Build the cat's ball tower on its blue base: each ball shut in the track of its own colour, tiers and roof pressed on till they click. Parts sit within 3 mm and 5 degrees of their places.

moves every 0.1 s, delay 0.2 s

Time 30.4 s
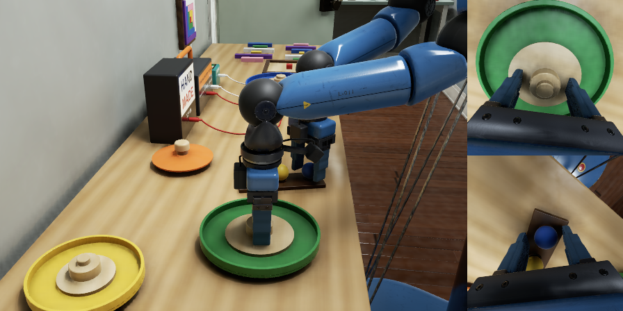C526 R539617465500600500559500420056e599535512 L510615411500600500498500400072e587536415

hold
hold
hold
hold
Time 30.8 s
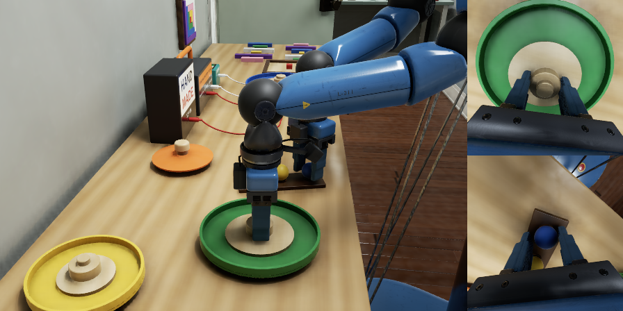C526 R539617465500600500559500420037e599535512 L510615411500600500498500400047e587536415

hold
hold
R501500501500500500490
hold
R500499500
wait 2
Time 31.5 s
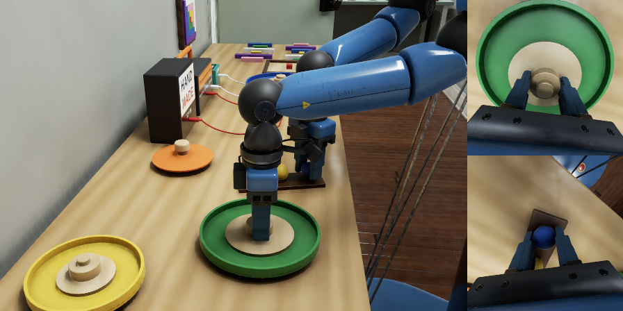C526 R539617465500600500559500420034e599535512 L510615411500600500498500400047e587536415

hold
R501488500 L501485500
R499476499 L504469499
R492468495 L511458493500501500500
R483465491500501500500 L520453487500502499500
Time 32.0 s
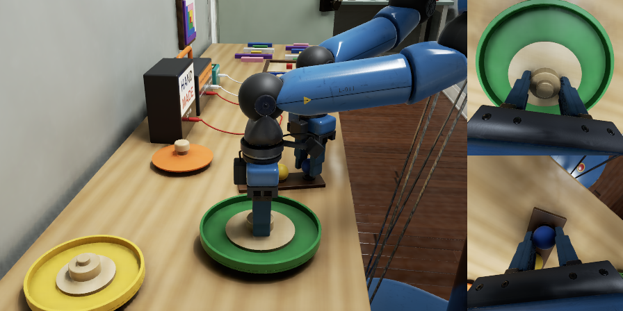C526 R539614465500600500559500420035e600535513 L510611411500600500498500400047e588536415

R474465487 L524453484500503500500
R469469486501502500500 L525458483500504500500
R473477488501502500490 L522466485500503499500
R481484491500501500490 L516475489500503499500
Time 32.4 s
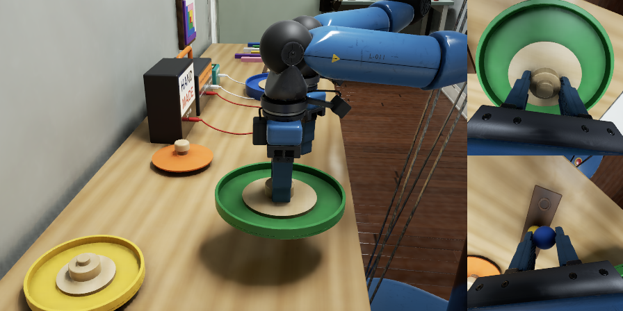C526 R530599461500600499558500419034e595534510 L519591406499600500494500400047e597537416

R490492496500501500490 L509487494
L503495498
hold
hold
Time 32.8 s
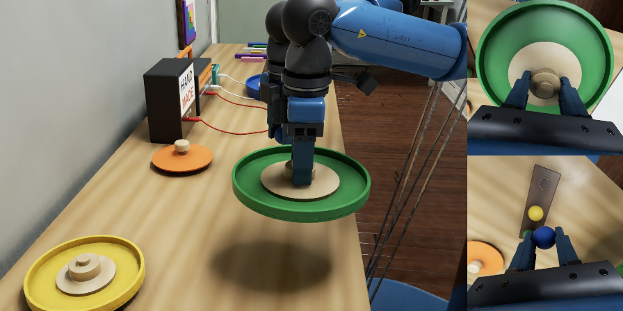C526 R523593458500600500557500418034e587532505 L525582401500600500491500400047e602536417

hold
hold
B500499498
B502494490
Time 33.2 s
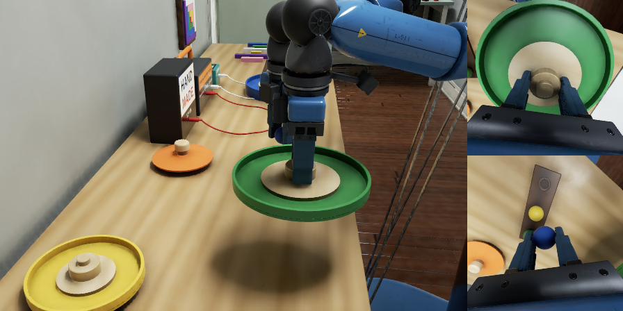C526 R523593458500600500557500418034e588532505 L525582401500600500491500400047e602536417

B504488480
B506481470
B508475460
B509470451
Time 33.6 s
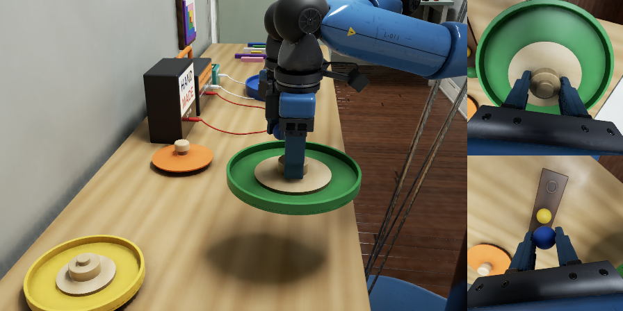C526 R522593465500600501553501415034e588532508 L521583408500600501486501401047e600536420

B510465443
B511461436
B511458430
B511455426
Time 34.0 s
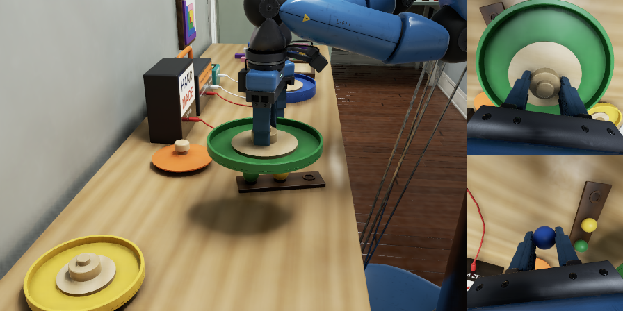C526 R521593496500600500539500408034e593532526 L512583441500600500471500404047e592536438

L502498501 B512453424
B513452422
B513452421
B513453423
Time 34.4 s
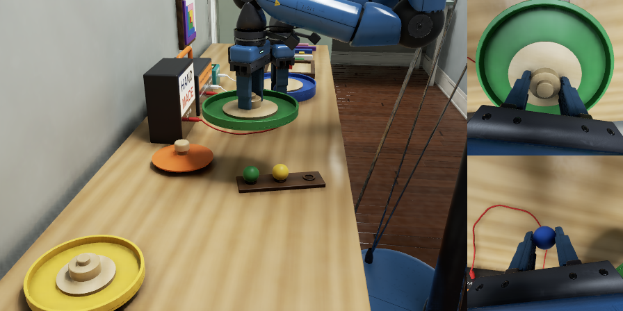C526 R530593539500600500517500401034e606532552 L508582488500600500450500413047e585536466

B512455427
B511458431
B510462437
B510466444
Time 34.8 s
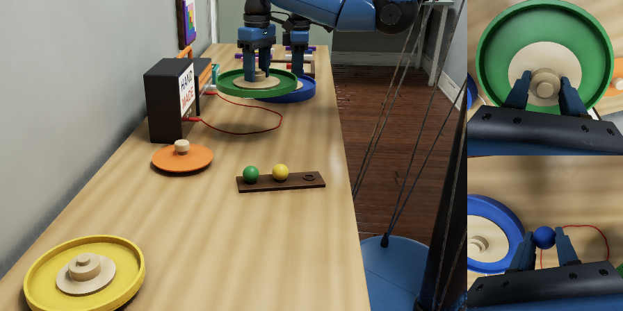C526 R548593581500600500494500400034e626532575 L515582536500600500431500427047e585536496

B509471452
B507476460
B505482470
B504489481
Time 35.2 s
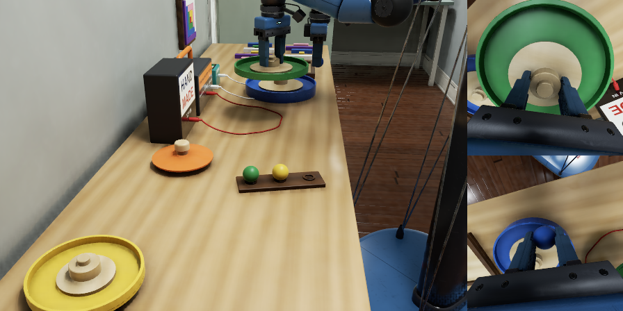C526 R567593606500600500477500403034e643532589 L527582567500600500420500440047e589536518

B502495491
hold
hold
hold
